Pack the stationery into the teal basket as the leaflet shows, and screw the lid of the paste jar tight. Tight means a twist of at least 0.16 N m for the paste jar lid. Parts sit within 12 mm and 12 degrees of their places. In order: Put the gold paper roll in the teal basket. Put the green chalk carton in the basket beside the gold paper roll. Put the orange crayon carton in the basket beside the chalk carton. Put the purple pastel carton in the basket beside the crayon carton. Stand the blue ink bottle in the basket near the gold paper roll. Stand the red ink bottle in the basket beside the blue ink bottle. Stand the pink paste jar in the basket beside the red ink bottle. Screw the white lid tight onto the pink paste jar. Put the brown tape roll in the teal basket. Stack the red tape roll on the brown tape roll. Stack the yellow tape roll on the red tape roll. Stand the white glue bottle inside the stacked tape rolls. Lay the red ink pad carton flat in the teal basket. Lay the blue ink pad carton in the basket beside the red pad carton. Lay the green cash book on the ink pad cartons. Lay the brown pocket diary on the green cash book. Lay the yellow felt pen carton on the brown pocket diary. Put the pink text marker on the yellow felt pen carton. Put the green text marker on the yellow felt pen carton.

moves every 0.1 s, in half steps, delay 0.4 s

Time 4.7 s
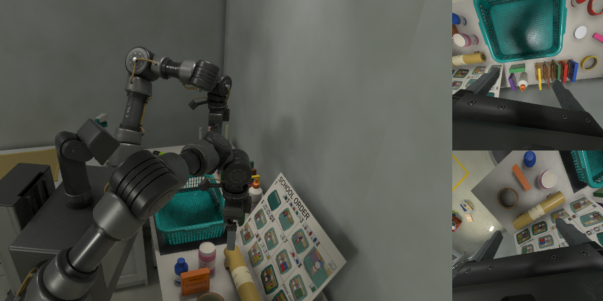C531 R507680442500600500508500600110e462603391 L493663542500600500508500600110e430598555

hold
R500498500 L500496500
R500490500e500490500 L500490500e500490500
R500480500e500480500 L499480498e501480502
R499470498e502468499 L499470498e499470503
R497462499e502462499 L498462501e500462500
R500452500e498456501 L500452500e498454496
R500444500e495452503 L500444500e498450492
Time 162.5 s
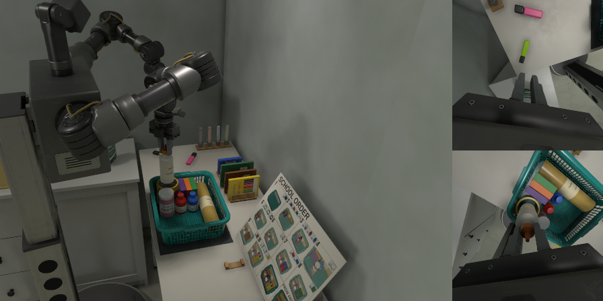C531 R445685554500600500587500451026e481588514 L422685643500600500470500404013e372591668

R500558500
R500562500
R500560500
R501556497
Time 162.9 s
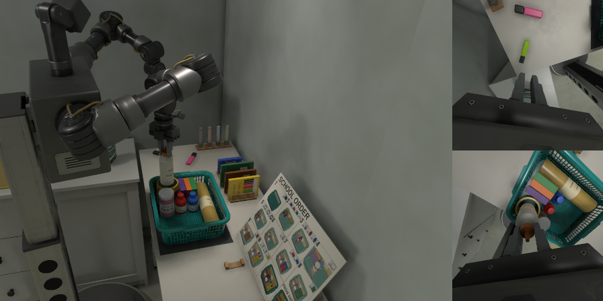C531 R445689554500600500587500451026e481591514 L422685643500600500470500404013e372591668

R501546497
R499536498
R500526500
R500520500
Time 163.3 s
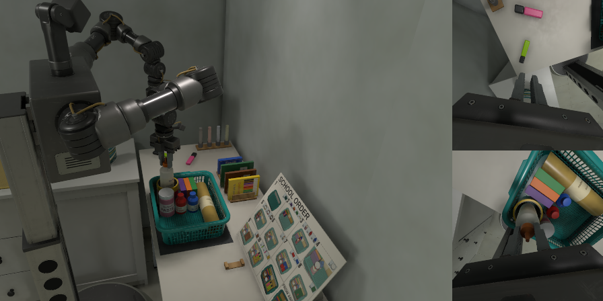C531 R445701554500600500587500451026e482601517 L422685643500600500470500404013e372591668

R498512501
R497506499
hold
hold
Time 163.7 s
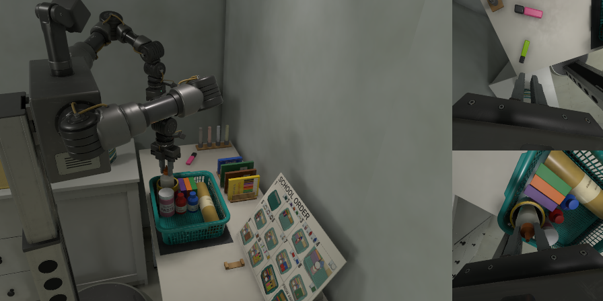C531 R445710554500600500587500451026e483608518 L422685643500600500470500404013e372591668

hold
R500500500500498500514
R500500500500498500510
hold
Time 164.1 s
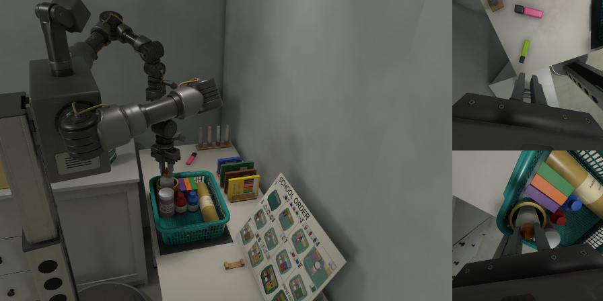C531 R444712554500600500587500451026e483610519 L422685643500600500470500404013e372591668

hold
hold
hold
hold
hold
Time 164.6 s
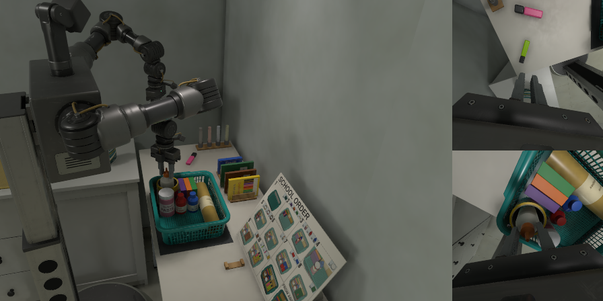C531 R444712554500600500588500452036e483610519 L422685643500600500470500404013e372591668

R500494500
R499484498e496480502
R499464498
R498446496
R499432498
R501426497
R502442499
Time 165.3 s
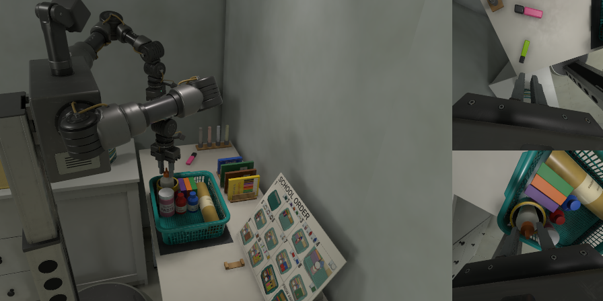C531 R445709554500600500588500452036e482608519 L422685643500600500470500404013e372591668

R500462500
R499482503
hold
R500498500
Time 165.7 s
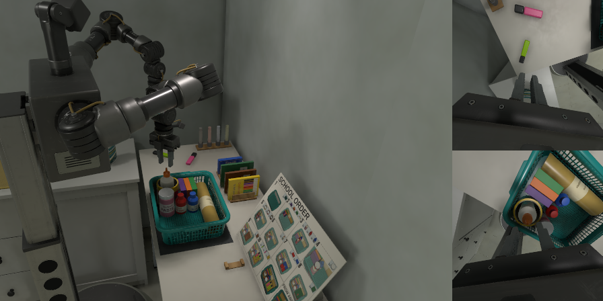C531 R444698554500600501588500452036e482598517 L422685643500600500470500404013e372591668

hold
hold
hold
B500500499
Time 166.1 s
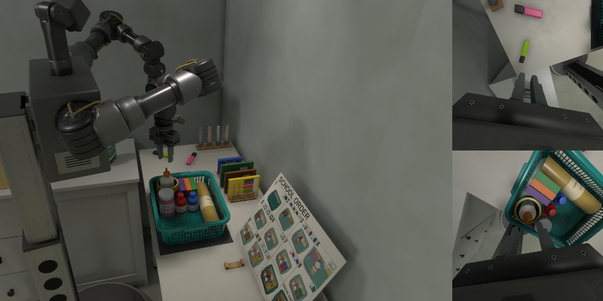C531 R444693554500600500588500452036e482594516 L422685643500600500470500404013e372591668

B499500491
B497500475
R501500497 B494500457
R502500495500502500500 L504498494 B493500442
B492500433
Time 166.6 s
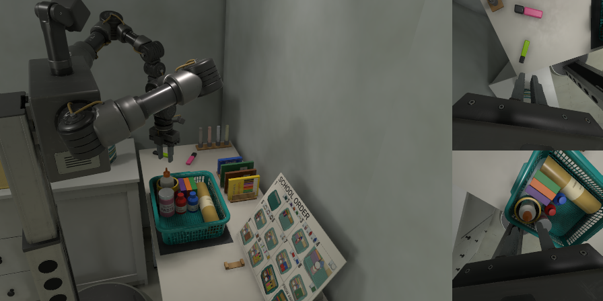C531 R444692553500600500587500452036e482594515 L422685643500600500470500405013e372591668

R502500495 B491501431
B491500434
B493500443
B495500457
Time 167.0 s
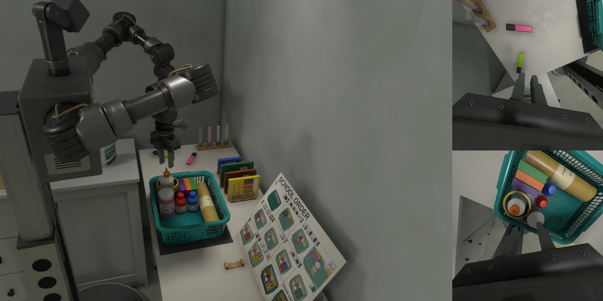C531 R447692544500600500582500442036e480594502 L434685636500600500460500408013e387591665

B496500473
R500500504 L500500504
L498500505
hold
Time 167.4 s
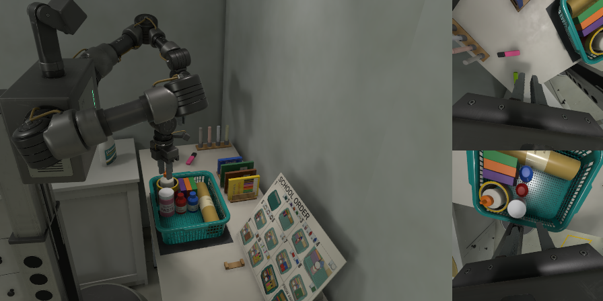C531 R448692525500600500568500426036e473594479 L455685617500600500442500418013e413591657

hold
hold
hold
hold
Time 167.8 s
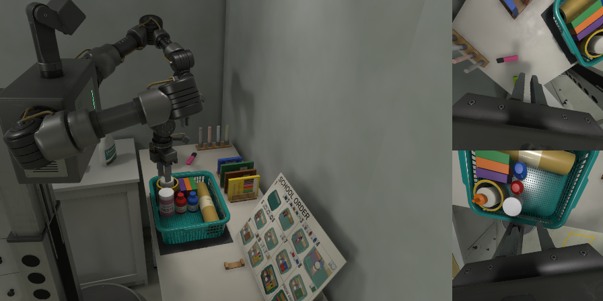C531 R448692522500600500565500424036e470594474 L457685614500600500440500420013e419591654

hold
hold
R503500485500504500500 L512506496500494500523
R508498462500512500500 L529516490500486500500
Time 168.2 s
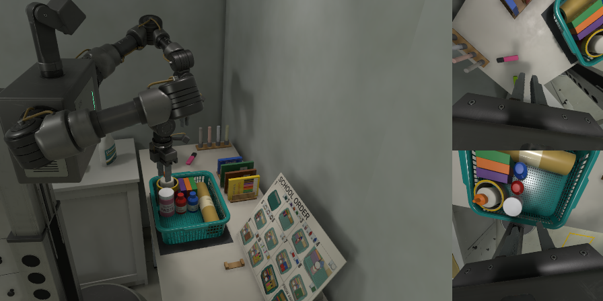C531 R448692522500600500565500424036e470594474 L457685614500600500440500420013e418591655

R517496427500522500500 L556532483500476500500
R524492398500530500500 L579544478500466500500
R536492376500536500500 L598554473500458500500e578546449
R543492364500538500500 L609558472500452500500e582556440
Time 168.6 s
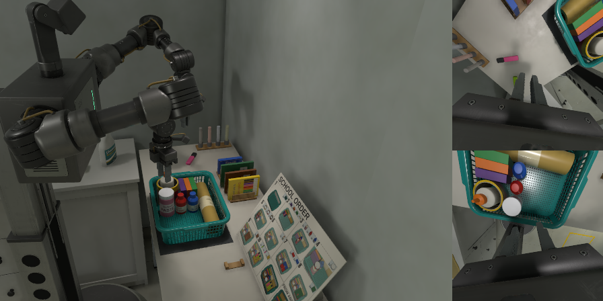C531 R448692522500600500565500424036e470594473 L458685615500600500441500419013e419591654

R540492363500540500500 L613562470500450500500
R531490367500540500500e481490353 L611560471501450497500
R531492367498540501500e469490354 L606558471501450497500
R536492367498540501500e457496354 L602554471501450497500
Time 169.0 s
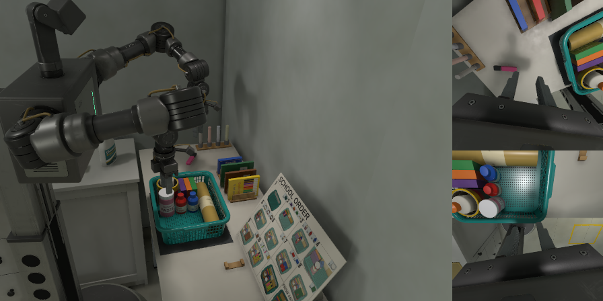C531 R454691500501600500546500411036e474593455 L475695610499600500464500407036e431597647

R536492367498540501500e446502359 L593552471499454498500
R536488367500542500500e434500365 L585550473501458497500
R531488370500540500500 L563538482501470497500
R529486371500540500500 L541524488501480497500
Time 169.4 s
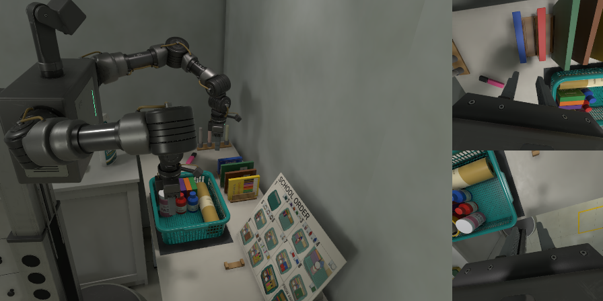C531 R461689473500600500519500402036e470591423 L497707604499600500498500400036e448608631

R527488381498538501500 L519510497
R525490395497534499500 L504502500500496500500
R521494422497526499500e454502454
R514494453500516500500e472500476
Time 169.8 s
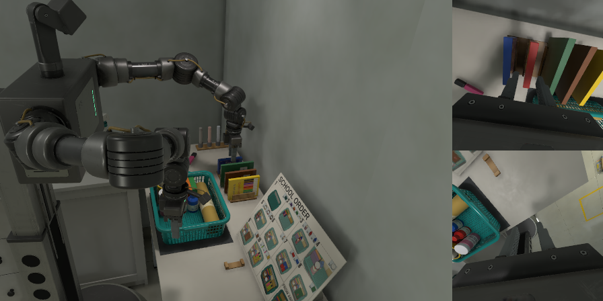C531 R468687446500600501490501400036e457592395 L512716599499600500524500403036e458619614

R509496478500508500500
R504498494
hold
L500500500
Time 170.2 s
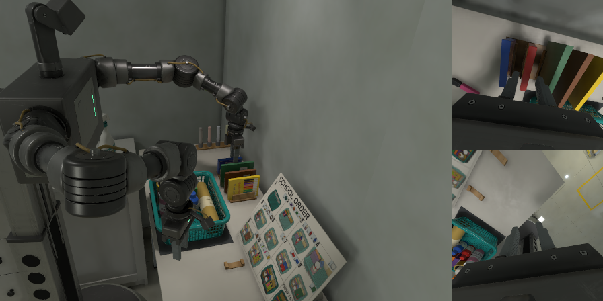C531 R473686426500600500469500405036e444594379 L514717599499600500527500404036e459621610

hold
L500504500
L498512501
L498526501
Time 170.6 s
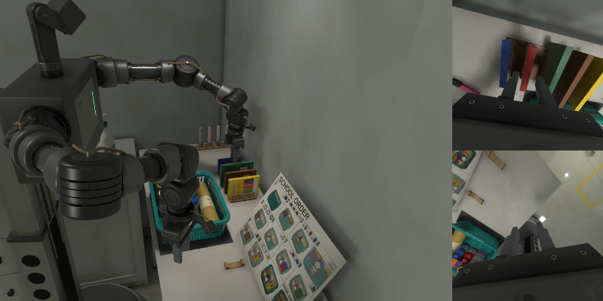C531 R474685424500600501467501406036e442594377 L514717599499600500527500404036e459621610

L499538503
L499544503502498499500
L500544504
L499536503499500498500
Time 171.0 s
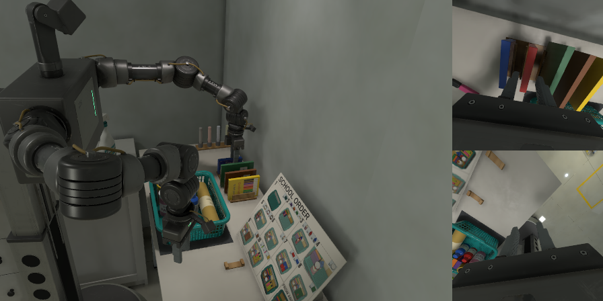C531 R474685424500600500467500406036e442594377 L514719599499600500527500404036e459622610

L501522502
L500510500
hold
hold
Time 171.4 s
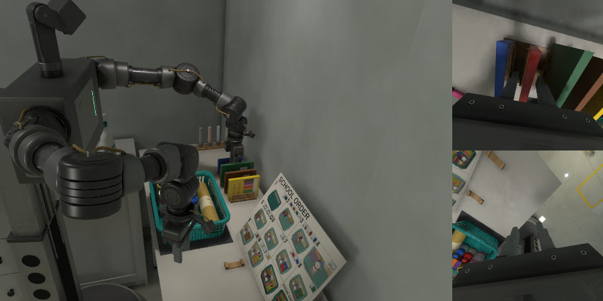C531 R474685425500600500467500406036e442594377 L514727600500600500527500404036e459628608

hold
L500500500500500500472
hold
L498500501
hold
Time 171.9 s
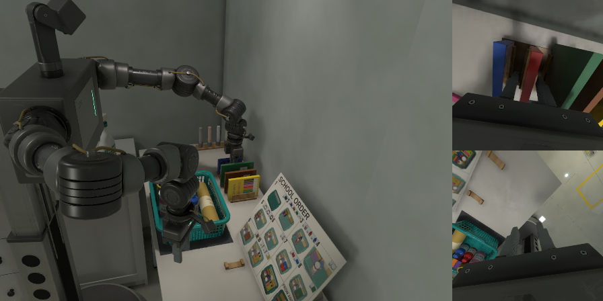C531 R474685425500600500467500406036e442594377 L514730600500600500527500404036e459630607

hold
hold
hold
hold
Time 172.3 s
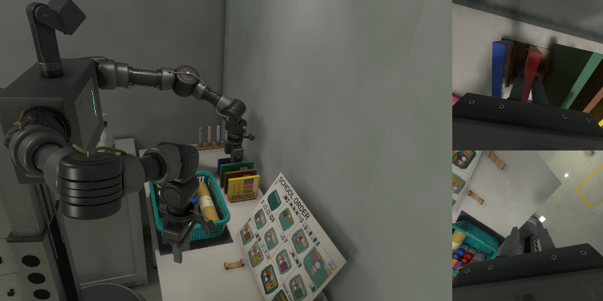C531 R474685425500600500467500406036e442594377 L514730600500600500527500404017e459630607

L500492500
L500484500
L500464500
L499446498
L498420496
L498400496
L495392491501502502500
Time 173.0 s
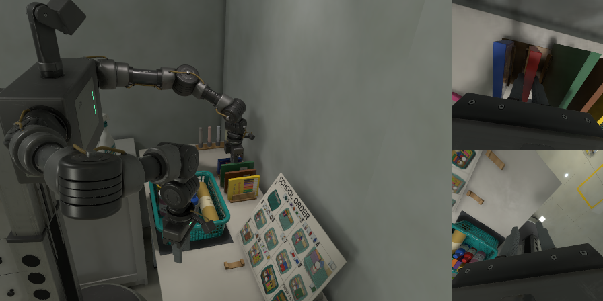C531 R474685425500600500467500406036e442594377 L514728600500600500527500404017e459629608

L486394482500506504500
L470406459497518508500
L453424439495532512500
L440456418492542515500
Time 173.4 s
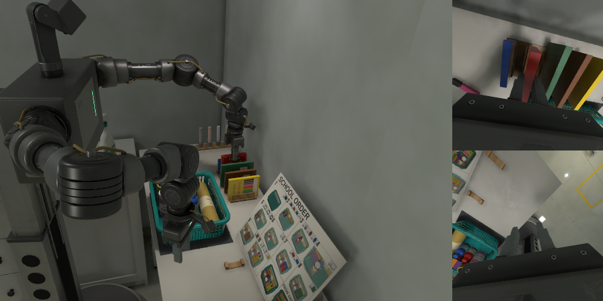C531 R474685425500600500467500406036e442594377 L514713599501600500527500404017e458619612

L438484408491546518500e511480468
L435498398489548519500e513476455
L437498398487550518500e513474451
L433498399484550517500
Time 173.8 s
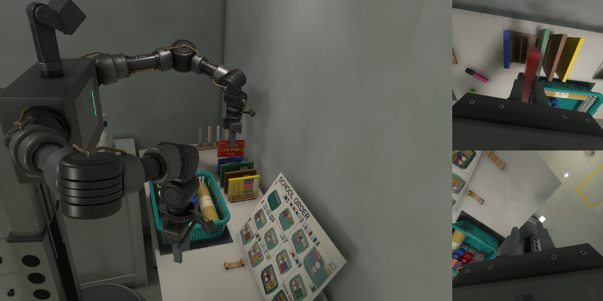C531 R474685425500600500467500406036e442594377 L510696594498600499519500402017e457605614

L432498402484548517500
L433500404483548515500
L437498406481548516500
L439498406479546515500
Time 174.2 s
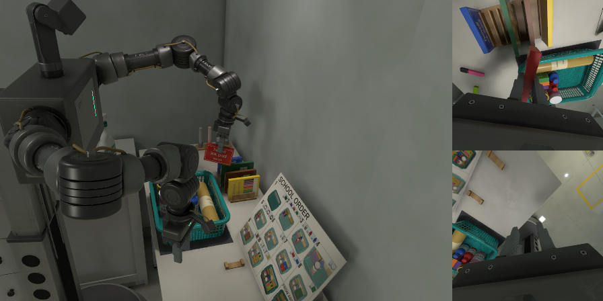C531 R474685425500600500467500406036e442594377 L496692573483599495483492402017e459600607

L439498406478546514500
L435500403476546514500
L431500400476544514500
L431500400473542514500
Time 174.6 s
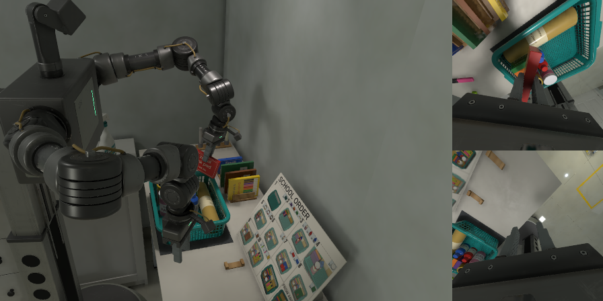C531 R474685425500600500467500406036e442594377 L482692553471595492452478415017e461600598

L437502406472542512500
L440518412472540512500
L447540422474534511500
L463558445481524507500
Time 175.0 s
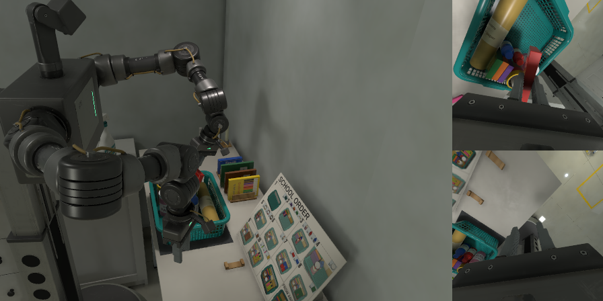C531 R474685425500600500467500406036e442594377 L469692533458590489431460439017e464603587

L477566469488514504500
L489556488494506501500
L496540497
L502520499
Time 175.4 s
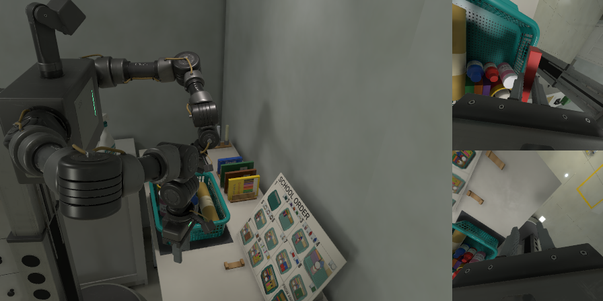C531 R474685424500600500467500406036e442594377 L457696515447584486422446469017e465609576

L500506500
hold
hold
hold
